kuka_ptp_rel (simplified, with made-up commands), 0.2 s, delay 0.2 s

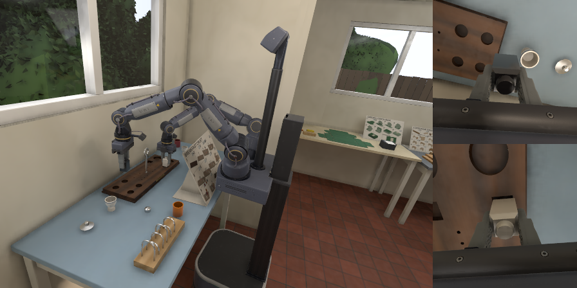R joints -15 76 27 65 -52 63 -37, 530 85 66, 0 0 -100, -100 -8 0, 31. L joints 15 35 -15 73 -10 64 -7, 510 455 213, 1 0 -100, -28 96 0, 31. Torso joints 596. Base. Camera -175 1153 721, 31 -87 -37, -92 -38 11

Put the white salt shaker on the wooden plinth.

R: PTP_REL {A1 0.06, A2 0.28, A3 -0.13, A4 -0.13, A5 -0.08, A6 -0.22, A7 -0.05}
R: GRIP(0.0)
L: GRIP(0.0)
